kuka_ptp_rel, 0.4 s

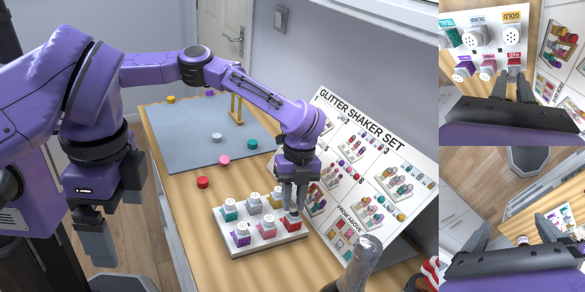R joints 169 65 48 124 -3 -128 98, 335 -261 323, 0 0 -100, 0 100 0, 94. L joints 96 12 79 58 -46 -90 -11, 620 18 99, 2 -20 -98, 99 16 -1, 24. Torso joints 730. Base. Camera 490 -527 654, -7 81 -59, 100 9 1

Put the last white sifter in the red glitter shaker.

R: PTP_REL {A1 0.01, A2 0.14, A3 -0.07, A4 -0.01, A5 -0.03, A6 -0.09, A7 -0.02}
L: PTP_REL {A1 0.01, A2 -0.16, A3 -0.05, A4 -0.18, A5 0.05, A6 -0.02, A7 -0.02}
L: GRIP(0.0)
